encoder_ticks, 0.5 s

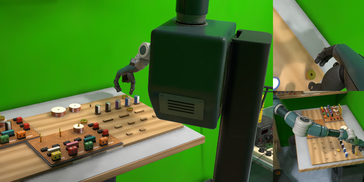R joints 15 78 -35 58 107 -33 -28, 460 -657 51, 0 0 -100, 98 -18 0, 46, tips 15 16 124, 23 77 125, 7 78 125, -10 40 66, -22 39 60. Torso joints 785. Base. Camera -150 931 705, 31 -88 -36, -94 -35 4
2224,2932,1654,2704,3271,1670,1724,46,15,16,124,23,77,125,7,78,125,-10,40,66,-22,39,60,785,0,0,2048

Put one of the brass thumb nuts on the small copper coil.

2227,2895,1660,2667,3268,1675,1692,33,16,22,124,23,73,125,7,73,125,-10,41,65,-21,39,59,786,0,0,2048
